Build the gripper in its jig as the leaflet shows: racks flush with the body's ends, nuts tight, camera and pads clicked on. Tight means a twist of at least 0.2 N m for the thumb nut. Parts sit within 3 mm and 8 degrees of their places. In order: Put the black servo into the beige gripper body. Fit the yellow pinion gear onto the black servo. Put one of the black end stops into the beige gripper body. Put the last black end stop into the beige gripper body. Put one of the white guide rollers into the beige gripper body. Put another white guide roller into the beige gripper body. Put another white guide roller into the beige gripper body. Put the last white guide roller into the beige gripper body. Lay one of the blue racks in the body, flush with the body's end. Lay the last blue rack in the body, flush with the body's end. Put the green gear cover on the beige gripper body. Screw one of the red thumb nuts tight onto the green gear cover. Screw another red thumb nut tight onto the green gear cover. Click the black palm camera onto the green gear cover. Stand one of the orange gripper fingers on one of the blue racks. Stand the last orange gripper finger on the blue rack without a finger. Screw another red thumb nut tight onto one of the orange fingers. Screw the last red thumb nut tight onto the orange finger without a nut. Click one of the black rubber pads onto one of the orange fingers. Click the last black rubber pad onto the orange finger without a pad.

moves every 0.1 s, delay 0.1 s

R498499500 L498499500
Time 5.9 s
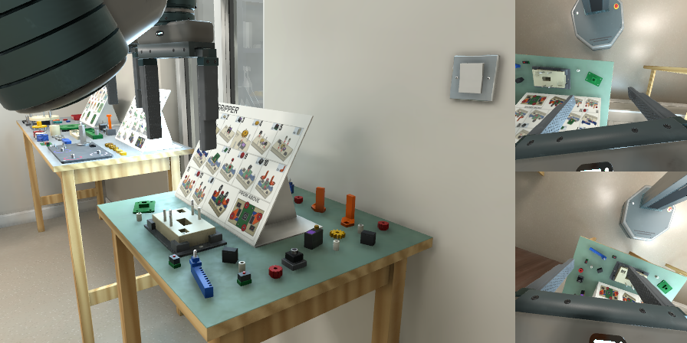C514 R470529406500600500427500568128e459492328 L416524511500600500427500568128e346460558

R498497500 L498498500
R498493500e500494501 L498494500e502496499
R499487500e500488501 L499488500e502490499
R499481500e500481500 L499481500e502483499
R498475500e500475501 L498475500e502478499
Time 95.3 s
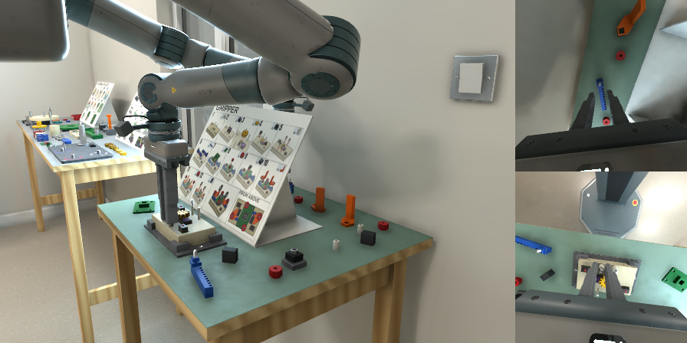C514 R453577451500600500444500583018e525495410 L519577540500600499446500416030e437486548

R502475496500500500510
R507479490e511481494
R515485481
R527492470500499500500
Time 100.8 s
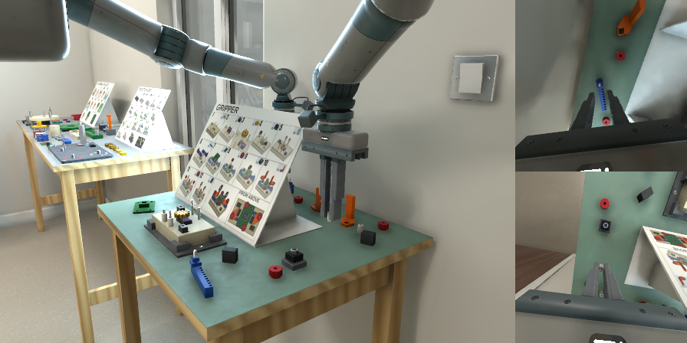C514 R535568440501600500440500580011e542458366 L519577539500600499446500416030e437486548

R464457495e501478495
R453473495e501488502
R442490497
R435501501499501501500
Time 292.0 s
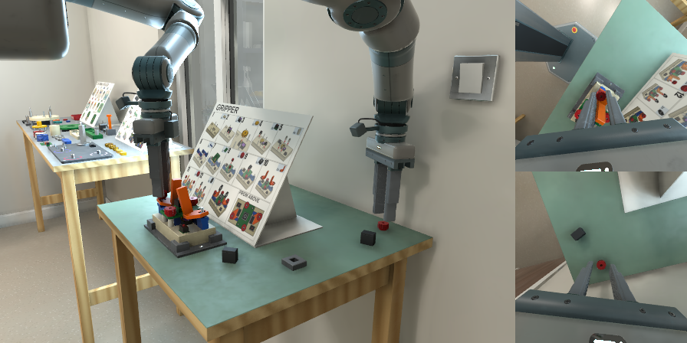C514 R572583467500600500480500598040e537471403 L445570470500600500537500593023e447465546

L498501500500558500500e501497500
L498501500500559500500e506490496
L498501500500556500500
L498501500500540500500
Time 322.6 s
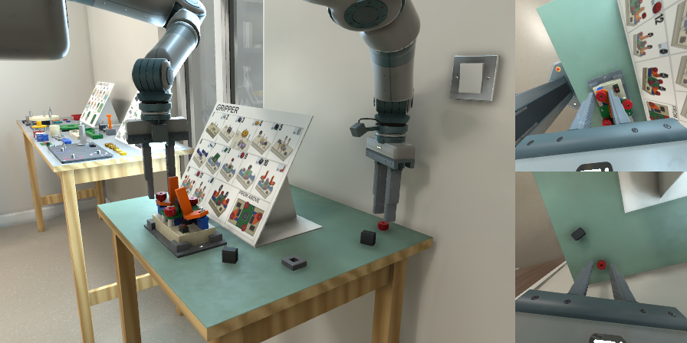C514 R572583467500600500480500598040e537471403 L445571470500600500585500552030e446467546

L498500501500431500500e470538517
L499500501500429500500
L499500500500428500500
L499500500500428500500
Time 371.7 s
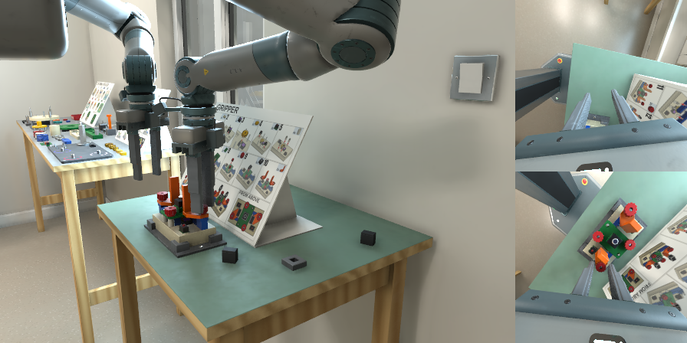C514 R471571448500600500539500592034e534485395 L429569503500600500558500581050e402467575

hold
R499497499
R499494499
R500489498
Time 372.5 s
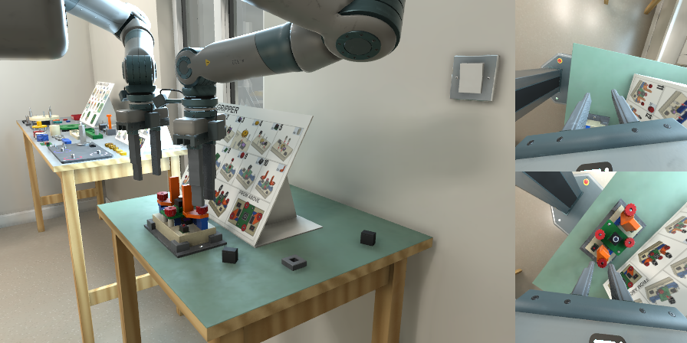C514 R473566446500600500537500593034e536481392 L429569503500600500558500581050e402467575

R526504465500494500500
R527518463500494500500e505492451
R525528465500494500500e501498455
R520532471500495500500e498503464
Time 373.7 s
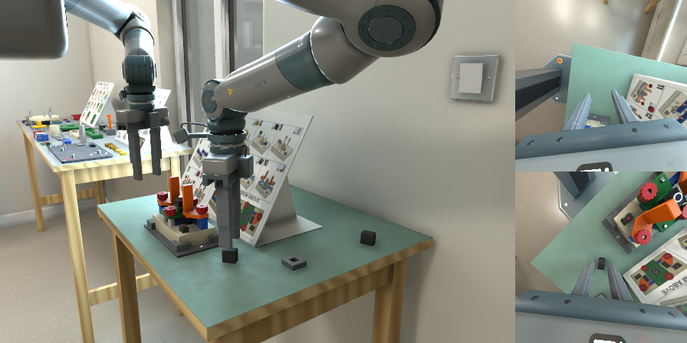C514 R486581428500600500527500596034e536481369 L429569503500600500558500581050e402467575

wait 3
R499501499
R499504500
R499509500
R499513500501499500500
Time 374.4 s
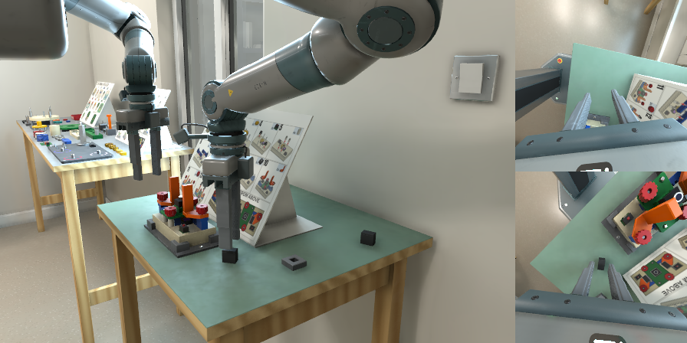C514 R486582428500600500527500596034e536482369 L429569502500600500558500581050e402467575

R499515500
R499515499
R499512499500500500500
R500509499
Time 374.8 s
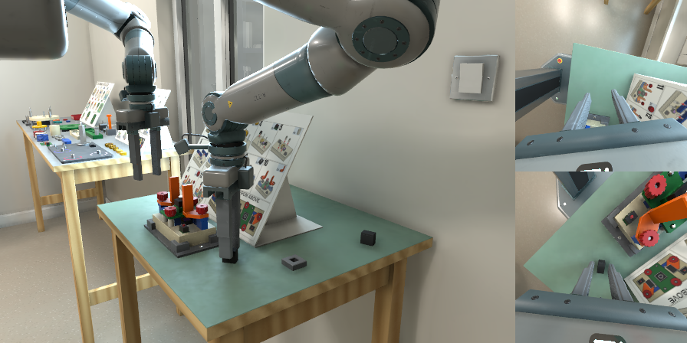C514 R486587428500600500526500597034e535484368 L429569502500600500558500581050e402467575

R499505500
R499502500500500500474
hold
hold
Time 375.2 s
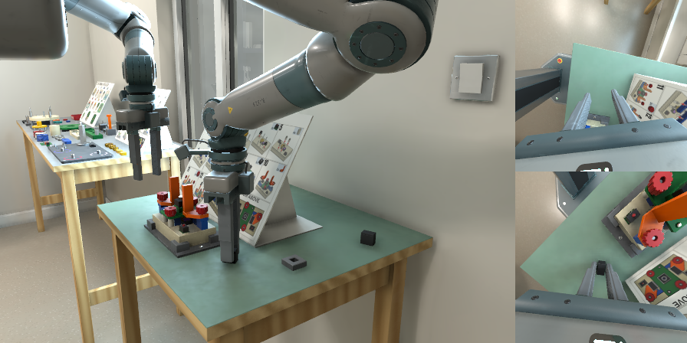C514 R486589428500600500526500597016e535485369 L429569503500600500558500581050e402467575

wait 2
R499497499
R499493500
R498487501500499500500
R496481502500497500500
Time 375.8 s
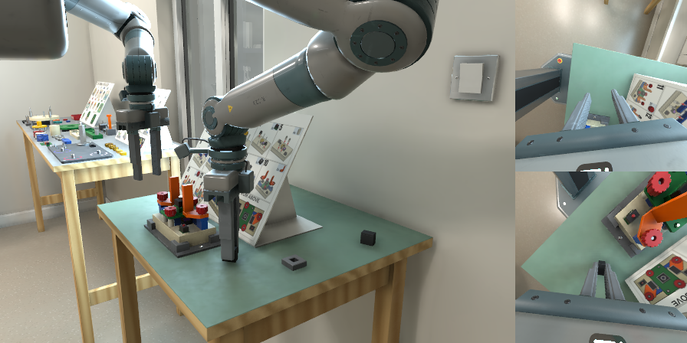C514 R486587429500600500526500597016e535484369 L429569502500600500558500581050e402467575

R492474506500492500500
R488466510500488500500e508481520
R483458515500483500500e509476531
R480451519500479500500
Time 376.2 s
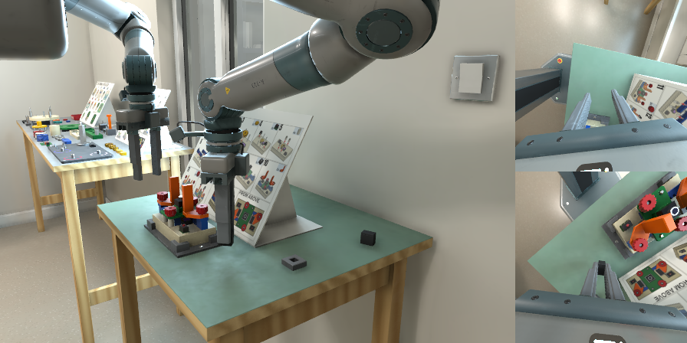C514 R483577432500600501514500599016e537479374 L429569502500600500558500581050e402468575

R477447521499477500500
R475447523499474500500
R473450525499472500500
R471457527500469500500e498465560
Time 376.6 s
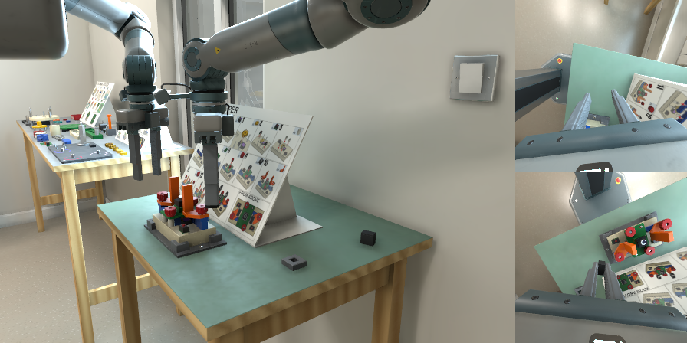C514 R476560439500600500485500599016e540469389 L429569503500600500558500581050e402468575

R469469528500468500500e494471561
R469481528500468500500e489482558
R474494523500474500500e488493546
R481503516500481500500
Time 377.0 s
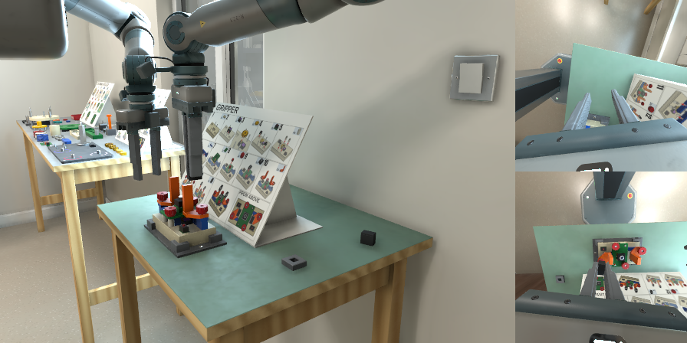C514 R466552449500600500452500588016e537462409 L429569503500600500558500581050e402468575

R489508509500489501500
R495509503
R498507500
hold
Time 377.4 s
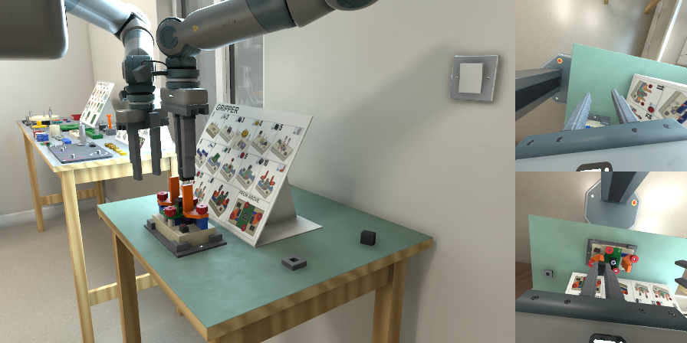C514 R463554451500600500443500582016e535463413 L429569503500600500558500581050e402468575

hold
hold
R500500499
hold
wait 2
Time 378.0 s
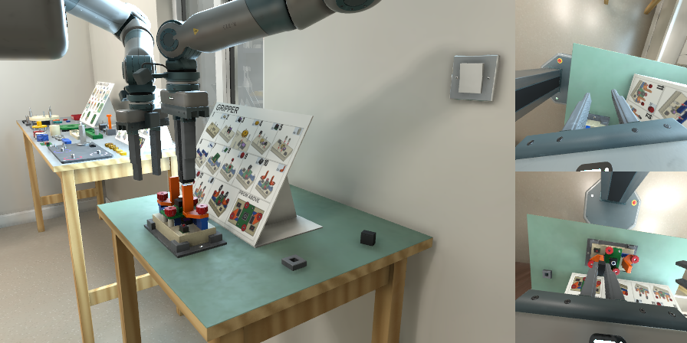C514 R463555451499600500444500583016e535464413 L429569503500600500558500581050e402468575

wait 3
R499500499500502499500
R498502499500505499500
R498504499501506499500
R498505499
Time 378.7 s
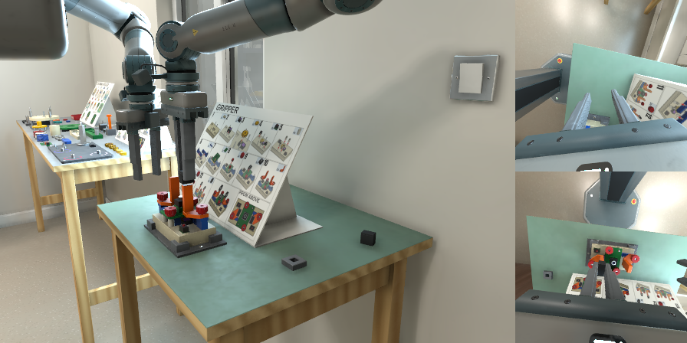C514 R463556451500600500447500585016e535465413 L429569503500600500558500581050e402468575

R499506499
R500506499500501500500
R500506499
R500507500
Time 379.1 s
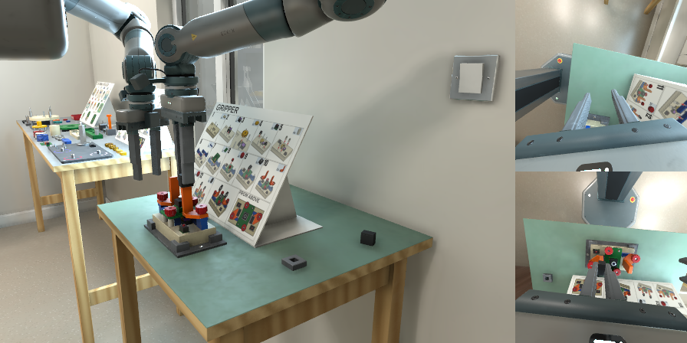C514 R463557451500600500449500586016e534467413 L429569503500600500558500581050e402467575

R501509500
R502510500
R500509499
R499505499
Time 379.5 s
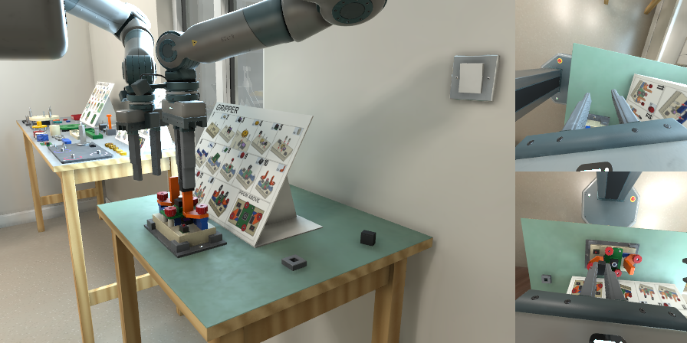C514 R463560452500600500449500586016e534469413 L429569503500600500558500581050e402468575

R499505498
R499505498
R499506499
R500506499
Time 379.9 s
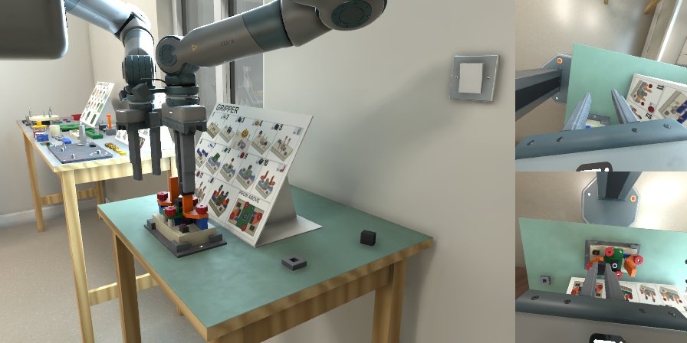C514 R463562451500600500449500586016e534470412 L428569503500600500558500581050e402468575

R500506500
hold
R500506499
hold
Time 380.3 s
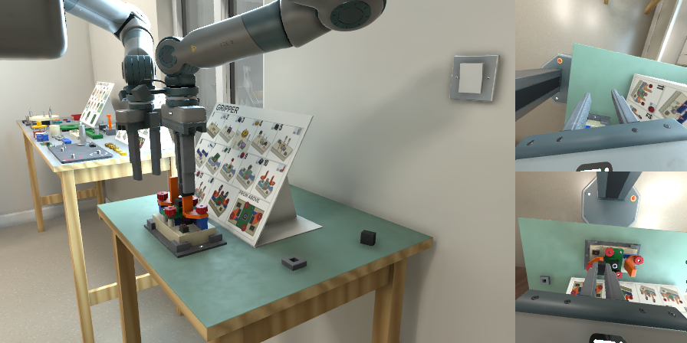C514 R463562451500600500449500586016e534471412 L428569503500600500558500581050e402468575

hold
hold
R501504499501498499500
R501502499502496498500
R502500499502494497500
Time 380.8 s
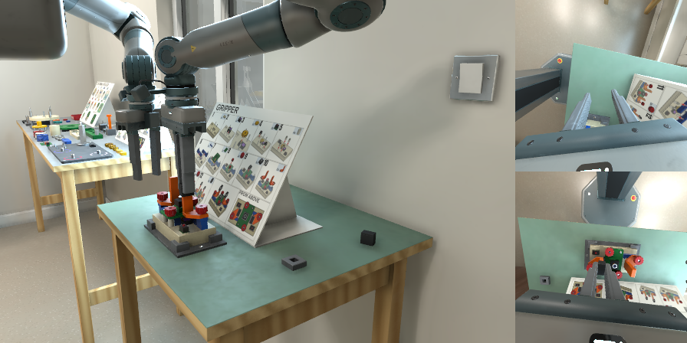C514 R463562451501600501448500585016e534471413 L428569503500600500558500581050e402468575

R502499499502494496500
R501498499502495497500
R500498499501498498510
R500498499501499499507
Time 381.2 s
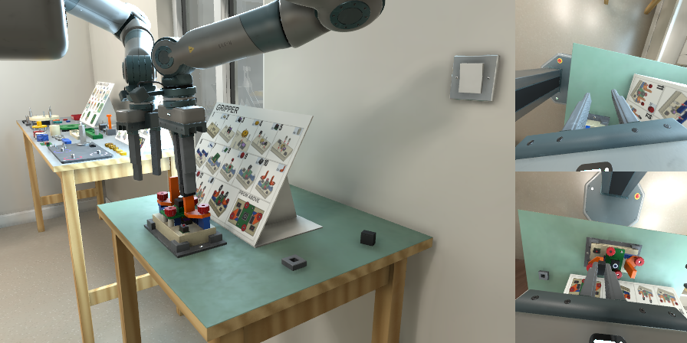C514 R463562451504600503443500582016e533471414 L429569503500600500558500581050e402468575

hold
hold
hold
hold
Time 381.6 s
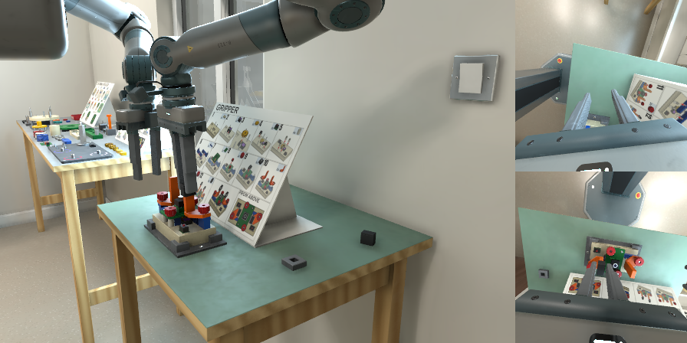C514 R464562451505600503442500582023e533470414 L429569503500600500558500581050e402467575

hold
R500497498
R500494498
R500487499
R500482499
R504479496499502501500
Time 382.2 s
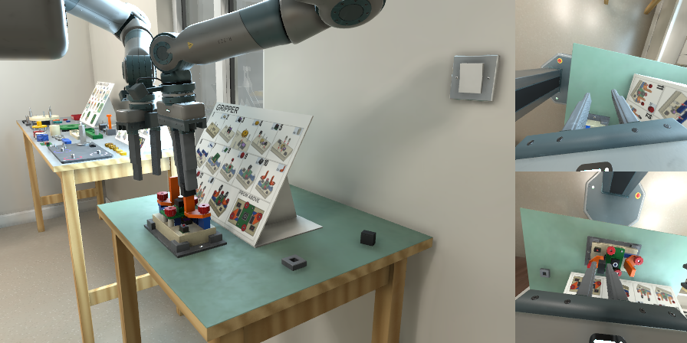C514 R464559451505600504442500582023e534468414 L429569503500600500558500581050e402468575

R510480493498505503510e510477484
R523483487497510503500
R537487481498514503500
R550490477499519503500
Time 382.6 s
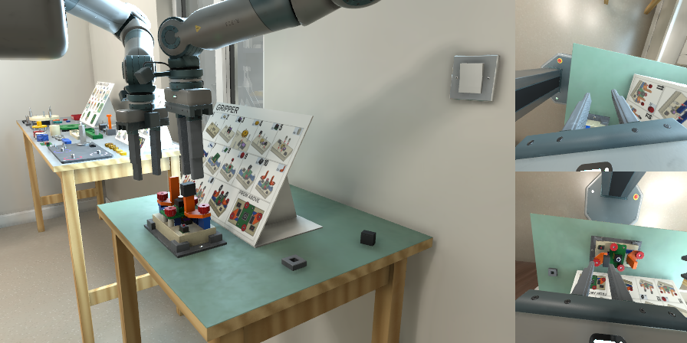C514 R470553448502600501450500587033e538461406 L429569503500600500558500581050e402467575

R559492476499522502500
R563494478500524501500
R565496481500525500500e506482434
R566497486500525499500
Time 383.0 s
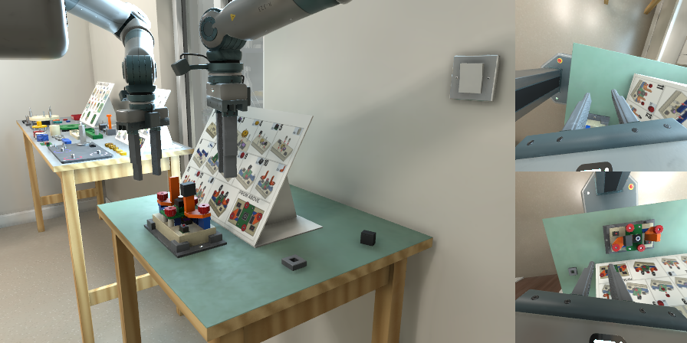C514 R491551441500600500475500597033e542455381 L429569502500600500558500581050e402467575

R567496489500525499500
R567496493500525499500
R567497497500525500500
R567501500500525500500
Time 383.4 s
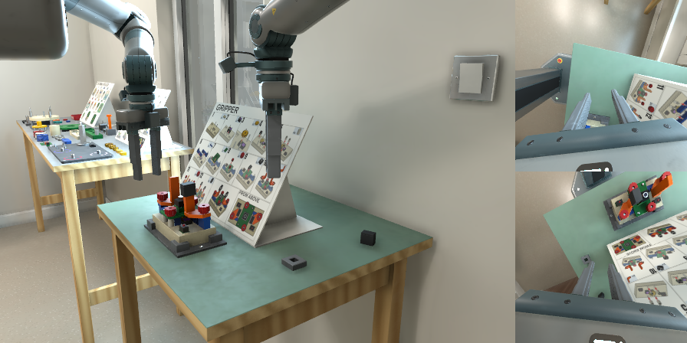C514 R513550438500600500503500600033e542451365 L429569502500600500558500581050e402468575

R566505504500524499500e499498490
R562514507500523499500e500503501
R558522509500522499500
R554532511500520499500
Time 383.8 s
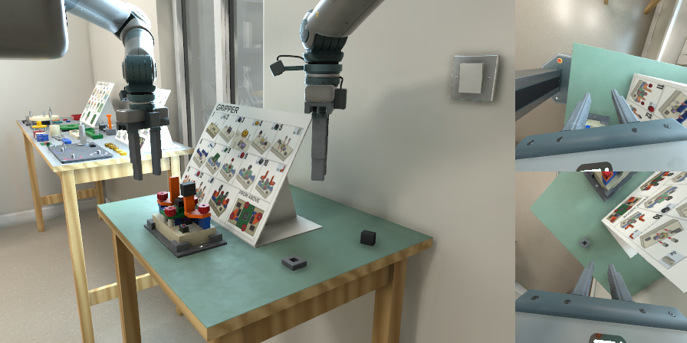C514 R534554440500600499530501595033e542451363 L429569502500600500558500581050e402467575

R551538513500519499500
R547543514500517499500
R542545514501516499500
R533543512501512499500
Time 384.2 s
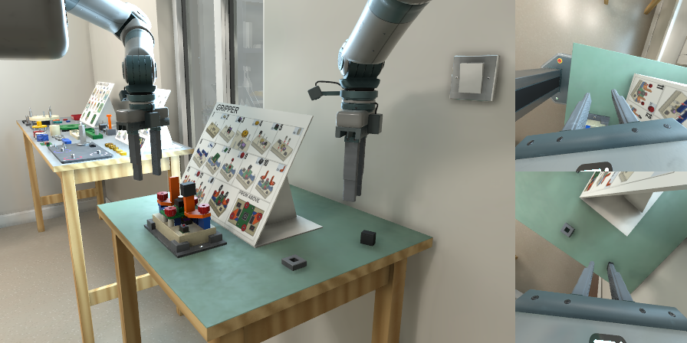C514 R551568445499600499550502587033e542460371 L429569502500600500558500581050e402468575

R524538510501509498500
R514529507500506498500
R507521504
R503512502
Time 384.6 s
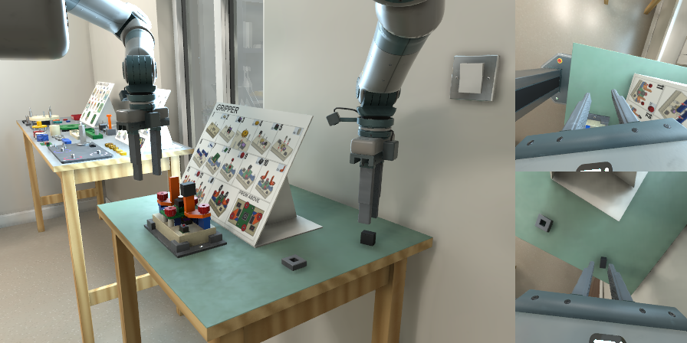C514 R558579447500600499557501582033e541467376 L429569502500600500558500581050e402468575

R500507501
hold
R499501500
hold
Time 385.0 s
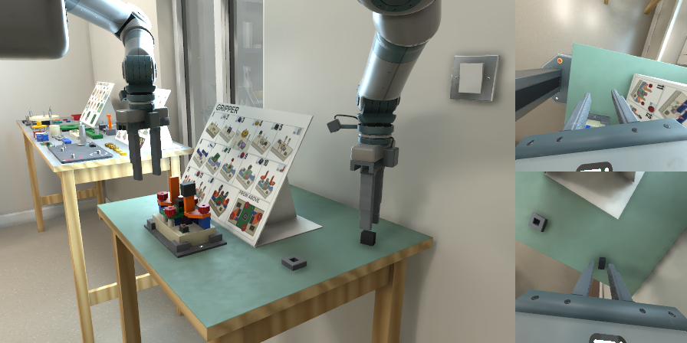C514 R558581448500600499557501582033e540469377 L429569502500600500558500581050e402468575

hold
hold
R499501500
R499503500501499500500
R499508501501498501500
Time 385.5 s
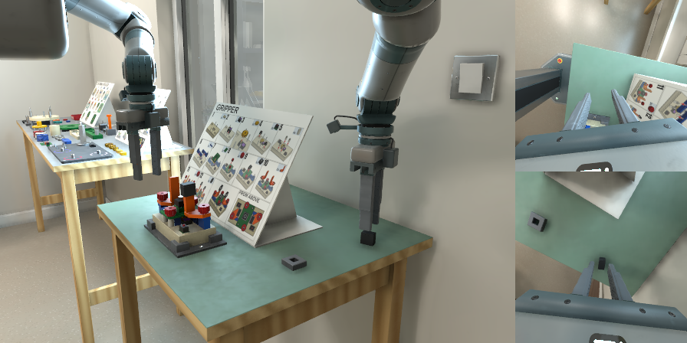C514 R558581448500600499557500582033e540469377 L429569502500600500558500581050e402468575

R499512501
R498515500
R499515500
R499512500
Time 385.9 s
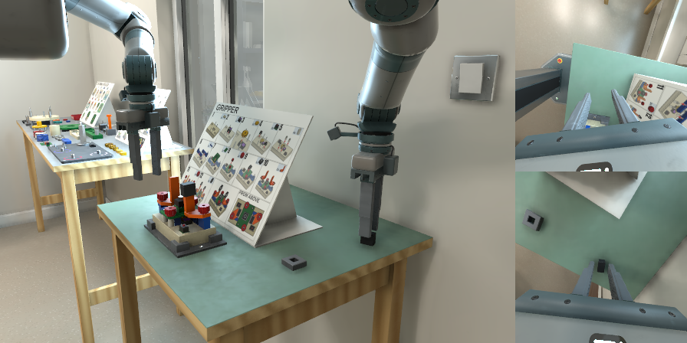C514 R558586448499600500556501583033e539472379 L429569503500600500558500581050e402468575

R499508500
hold
hold
hold
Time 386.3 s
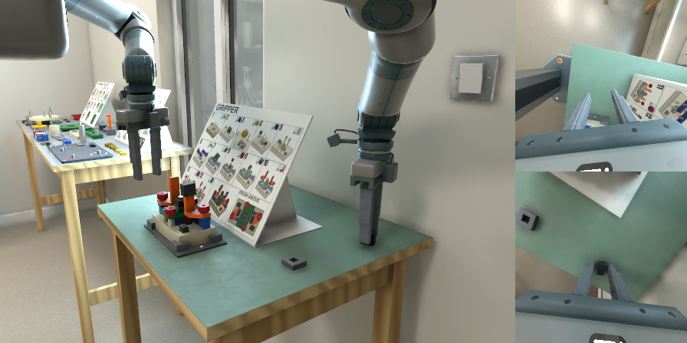C514 R558588448499600500556500583033e539474379 L429569502500600500558500581050e402468575

R499499499500500500474
hold
hold
hold
R499498500
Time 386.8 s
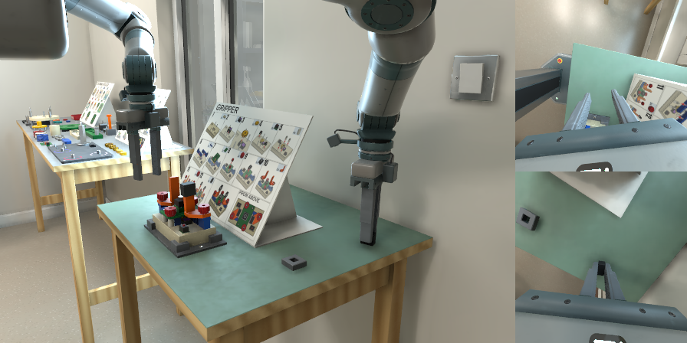C514 R558588448499600500556500583016e539474379 L429569502500600500558500581050e402468575

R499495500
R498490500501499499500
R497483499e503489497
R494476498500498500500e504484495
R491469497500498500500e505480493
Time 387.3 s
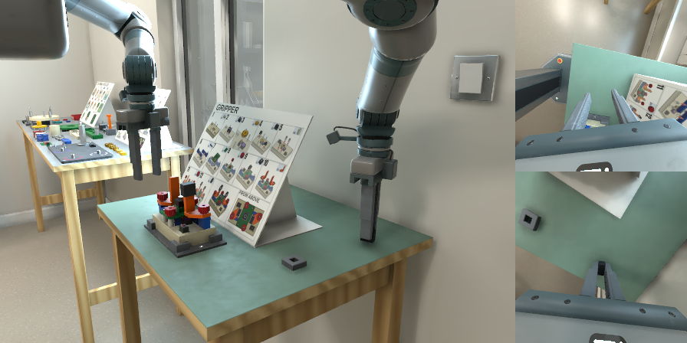C514 R558585448500600501555499584016e540470377 L429569503500600500558500581050e402467575

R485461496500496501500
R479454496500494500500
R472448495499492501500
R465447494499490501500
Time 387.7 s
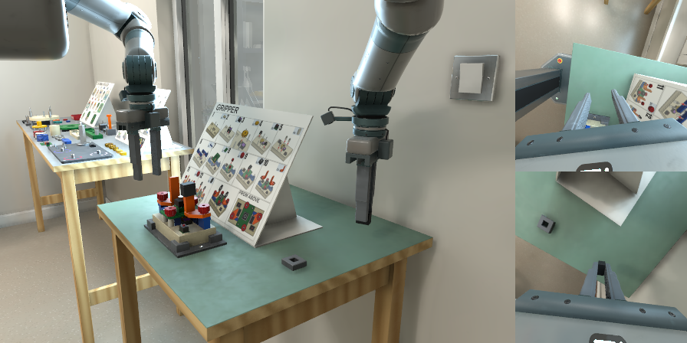C514 R553572447500600501551499586017e542462372 L429569502500600500558500581050e402468575

R459447494499488501500
R454449494500486501500
R451451495500485500500e501473493
R449453496499484501500e501474498
